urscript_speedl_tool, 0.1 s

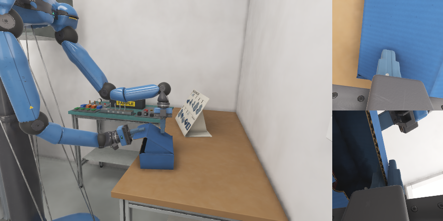R -106 359 957, 96 -27 0, -27 -96 0, 7. L -7 374 1007, 0 97 -26, -100 0 0, 0. Base. Camera 507, 1 25 97, 100 -3 0

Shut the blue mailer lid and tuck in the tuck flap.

speedl(in_tool([0.001, -0.010, 0.003, -0.48, 0.02, 0.05]), a=5) # right
rq_move(255) # right
speedl(in_tool([0.000, 0.000, 0.000, 0.00, 0.00, 0.00]), a=5) # left
rq_move(250) # left
set_base([0.000, 0.000, 0.00])
